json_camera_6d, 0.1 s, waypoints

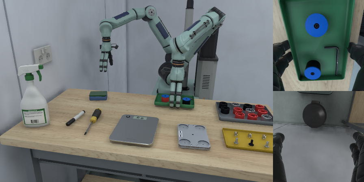R -213 -184 1678, 0 93 36, -21 35 -91, 152, tips 0 -92 177, 15 90 178, -15 90 178. L 205 41 1200, -1 94 35, 21 -34 92, 124, tips 0 76 176, 15 -70 178, -15 -70 178. Camera 496, 0 -93 -36
{"right": {"position": [-0.213, -0.184, 1.678], "rotation": [0.977, 0.079, -0.198, -0.213, 0.347, -0.913], "gripper": 0.152, "thumb": [0.000, -0.092, 0.177], "index": [0.015, 0.090, 0.178], "middle": [-0.015, 0.090, 0.178]}, "left": {"position": [0.205, 0.041, 1.200], "rotation": [-0.978, -0.080, 0.195, 0.211, -0.344, 0.915], "gripper": 0.124, "thumb": [0.000, 0.076, 0.176], "index": [0.015, -0.070, 0.178], "middle": [-0.015, -0.070, 0.178]}}

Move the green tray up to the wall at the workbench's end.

{"right": {"position": [-0.214, -0.184, 1.677], "rotation": [0.977, 0.079, -0.198, -0.213, 0.347, -0.913], "gripper": 0.152, "thumb": [0.000, -0.092, 0.177], "index": [0.015, 0.090, 0.178], "middle": [-0.015, 0.090, 0.178]}, "left": {"position": [0.199, 0.010, 1.188], "rotation": [-0.978, -0.074, 0.197, 0.210, -0.345, 0.915], "gripper": 0.109, "thumb": [0.000, 0.053, 0.178], "index": [0.015, -0.052, 0.179], "middle": [-0.015, -0.052, 0.179]}}
